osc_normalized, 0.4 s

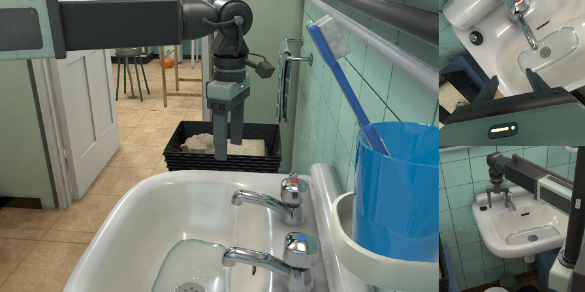R 294 643 172, -1 0 -100, 46 -89 0, 72. Camera 879 150 508, -72 57 -40, 62 78 0

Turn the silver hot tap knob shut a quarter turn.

[0.476, 0.088, 0.001, 0.000, 0.000, 0.186, -0.31]
